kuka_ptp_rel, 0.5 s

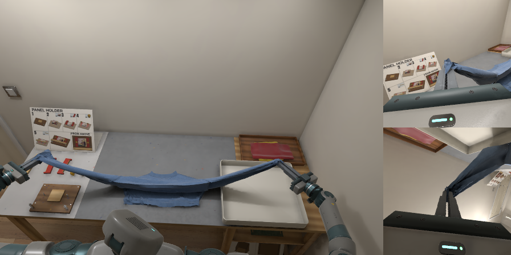R joints 64 90 -81 82 10 42 -106, 630 -612 314, 83 54 -14, -54 84 0, 6. L joints 54 95 -75 85 18 40 -113, 604 634 312, 87 -48 -14, -48 -88 0, 3. Torso joints 739. Base. Camera -176 -174 1349, 71 3 -70, 6 -100 2

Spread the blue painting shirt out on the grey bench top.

R: PTP_REL {A1 -0.03, A2 0.03, A3 -0.04, A4 0.09, A5 0.10, A6 -0.05, A7 -0.11}
R: GRIP(6.1)
L: GRIP(1.5)
